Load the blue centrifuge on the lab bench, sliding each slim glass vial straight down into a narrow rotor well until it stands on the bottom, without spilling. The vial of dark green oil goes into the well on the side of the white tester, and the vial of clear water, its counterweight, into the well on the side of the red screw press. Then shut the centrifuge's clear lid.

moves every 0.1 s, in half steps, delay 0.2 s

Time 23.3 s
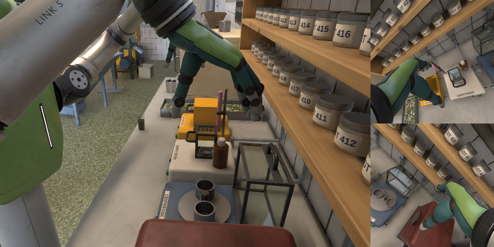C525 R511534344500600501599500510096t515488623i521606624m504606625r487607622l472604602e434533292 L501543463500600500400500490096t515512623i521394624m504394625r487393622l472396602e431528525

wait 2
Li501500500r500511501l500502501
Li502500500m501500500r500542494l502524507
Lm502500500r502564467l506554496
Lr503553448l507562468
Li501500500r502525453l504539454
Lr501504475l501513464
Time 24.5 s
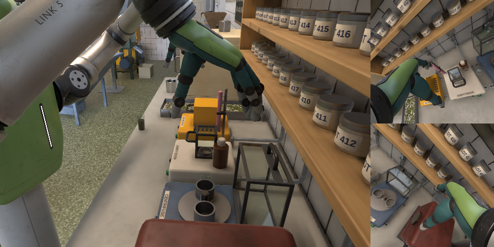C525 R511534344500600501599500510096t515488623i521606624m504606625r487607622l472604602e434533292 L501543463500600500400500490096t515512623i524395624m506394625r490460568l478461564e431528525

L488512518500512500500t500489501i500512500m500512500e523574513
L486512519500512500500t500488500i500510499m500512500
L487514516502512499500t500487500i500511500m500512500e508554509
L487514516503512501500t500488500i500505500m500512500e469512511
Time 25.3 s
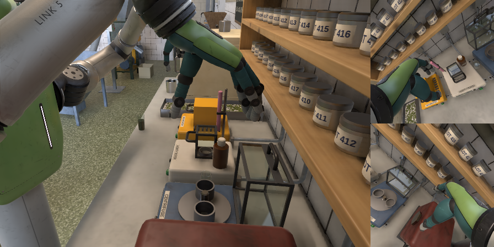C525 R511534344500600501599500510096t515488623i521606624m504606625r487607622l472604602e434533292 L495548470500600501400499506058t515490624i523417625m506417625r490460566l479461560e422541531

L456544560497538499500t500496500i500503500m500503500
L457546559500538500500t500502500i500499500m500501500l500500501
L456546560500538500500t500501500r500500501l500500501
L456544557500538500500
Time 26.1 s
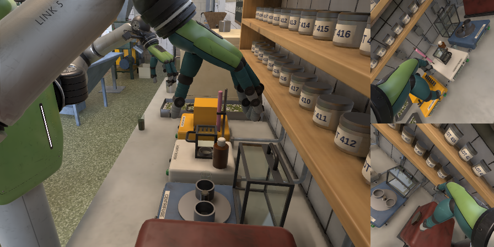C525 R511534344500600501599500510096t515488623i521606624m504606625r487607622l472604602e434533292 L477568496500600500418500557054t515488624i523419625m506419625r490460566l478461560e383556530

L456544560503536501500
L457546562501538502500
L459544561500538500500
L457544559500538500500e486508493
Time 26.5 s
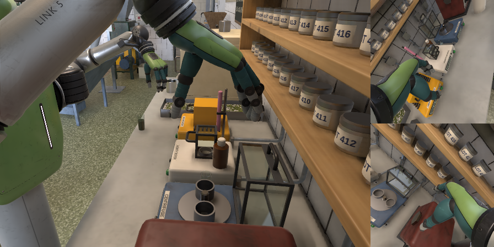C525 R511534344500600501599500510096t515488623i521606624m504606625r487607622l472604602e434533292 L468576507500600500434500575054t515488624i523419625m506419625r490460566l478461560e378562528

L457544559502538499500e489502495
L459544558503538501500e496506498
L461540554501536502500e503506501
L469534544501538502500e505484504
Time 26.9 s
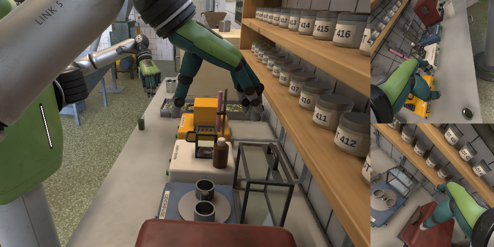C525 R511534344500600501599500510096t515488623i521606624m504606625r487607622l472604602e434533292 L459586521501600500458501591054t515488624i523419625m506419625r490460566l478461560e375565526

L476530533500536500500e503458505
L476544533500524500500e494444502
L471564540500512500500e488454496
L472570538e491486497
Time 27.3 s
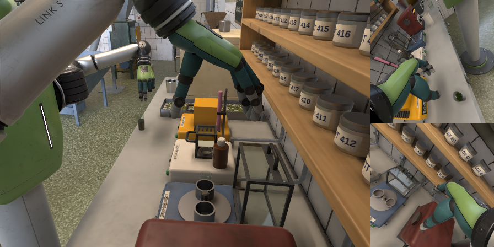C525 R511534344500600501599500510096t515488623i521606624m504606625r487607622l472604602e434533292 L451595531500600499486501599054t515488624i523419625m506419625r490460566l478461560e375559527

L480566528502502499500
L489550517
L494534509
L498518504
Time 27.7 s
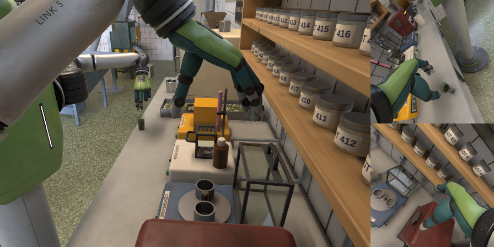C525 R511534344500600501599500510096t515488623i521606624m504606625r487607622l472604602e434533292 L446609538500600500490500599054t515488624i523419625m506419625r490460566l478461560e374559526

hold
hold
L500512507
L500526512
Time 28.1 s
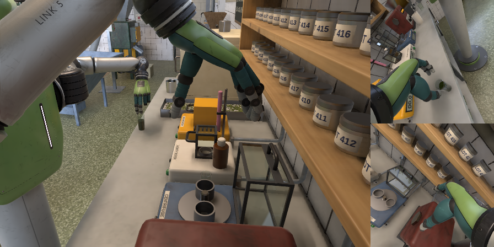C525 R511534344500600501599500510096t515488623i521606624m504606625r487607622l472604602e434533292 L445612539500600500490500599054t515488624i523419625m506419625r490460566l478461560e374560526

L500542507
L499552503
L500546500
L500534500
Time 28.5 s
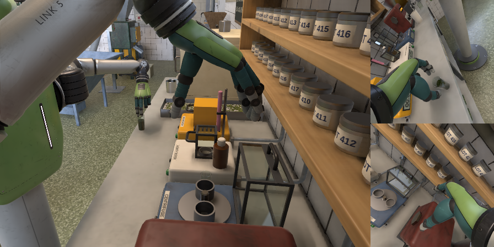C525 R511534344500600501599500510096t515488623i521606624m504606625r487607622l472604602e434533292 L445618541500600500490500599054t515488624i523419625m506419625r490460566l478461560e375561526

L500516500
hold
L500500500
hold
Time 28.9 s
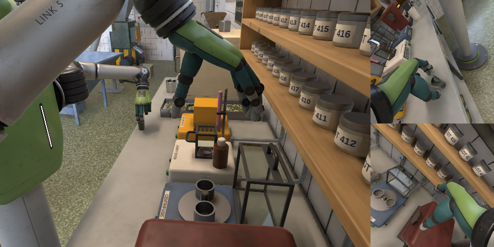C525 R511534344500600501599500510096t515488623i521606624m504606625r487607622l472604602e434533292 L445625541500600500490500599054t515488624i523419625m506419625r490460566l478461560e375564527

Lt500497500i500503500m500503500
Lt500492500i500508500m500508500
Lt500488500i500512500m500512500
Lt500489500i500512500m500512500
Lt500490500i500507500m500505500
Lt500497500i500505500m500505500
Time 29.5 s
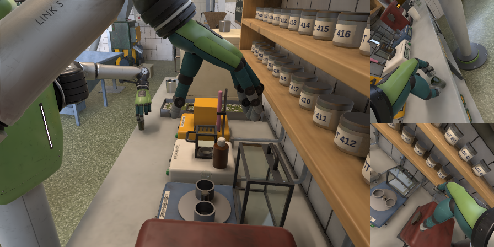C525 R511534344500600501599500510096t515488623i521606624m504606625r487607622l472604602e434533292 L445625541500600500490500599036t515479624i524428625m506428625r490460566l478461560e375564527

Lt500494498i500503499m500504498r500500499l501500499
Lt502480494i499511497m500512496r500500497l501500497
Lt504465486i498517494m500517492
Lt504463484i497518494m500518492r500500497
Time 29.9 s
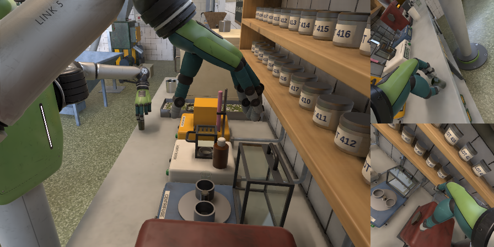C525 R511534344500600501599500510096t515488623i521606624m504606625r487607622l472604602e434533292 L445625541500600500490500599029t515476624i524433625m506432625r490460566l479461560e375564526

Lt504462484i497520494m499520492r500500497l501500497
Lt504463485
L500498500t504465486i497519494m499519492r500500497
L502486499t503469488i497517494m500516493r500500497l500500498
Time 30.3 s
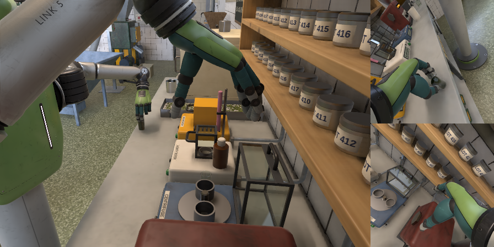C525 R511534344500600501599500510096t515488623i521606624m504606625r487607622l472604602e434533292 L445625541500600500490500599025t515473624i524433625m505433625r490460562l479461556e375564526

L501468497t502474491i498514496m501513495l500500498
L501446497t502478493i498512496m501511496r500499497l500499498
L499428496t501481495i498510497m501510497l500499498
L503412491t501483495i498509497m500509496
